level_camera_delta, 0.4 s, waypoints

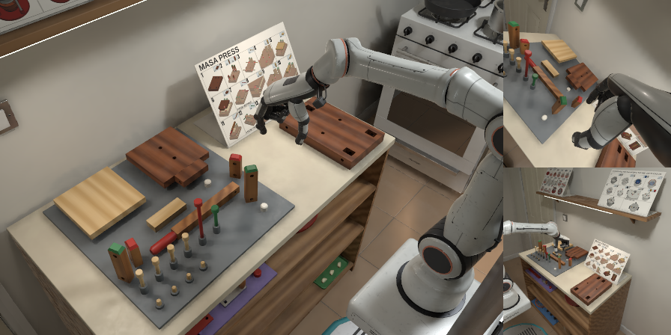R 84 818 953, 1 100 1, -92 1 40, 56, tips 22 12 177, 22 117 178, 9 62 105, -14 57 94, -30 55 85. Base. Camera 1070, 0 71 71, 100 -1 0

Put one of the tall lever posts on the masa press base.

R469519491500471501485t500513500i500486500m500500498r500501498l500500498 B500500500
